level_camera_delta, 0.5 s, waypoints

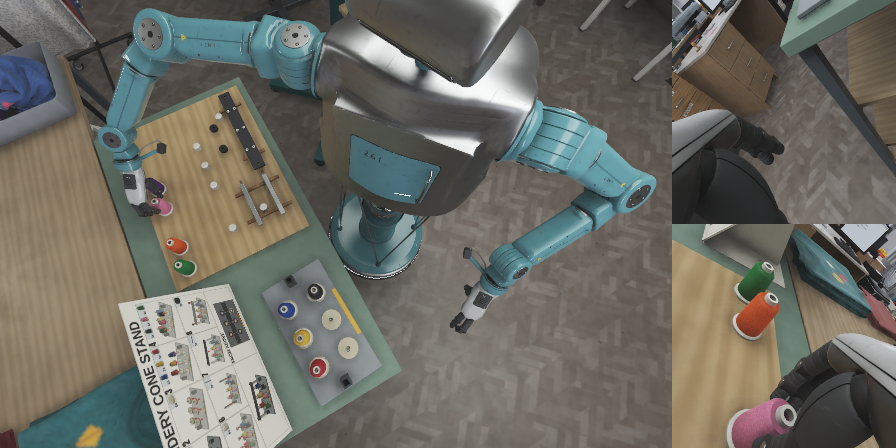R -561 866 349, 0 100 0, -10 0 -100, 31, tips 15 23 125, 21 69 126, 4 68 126. L 331 942 52, 0 100 0, 41 0 91, 96, tips 15 12 123, 21 -106 124, 4 -106 125. Base. Camera 928, -3 95 31, 100 3 0

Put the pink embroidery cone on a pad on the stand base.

R511479494500500500484t501513496i500491497m500496498 L500500500 B500500500
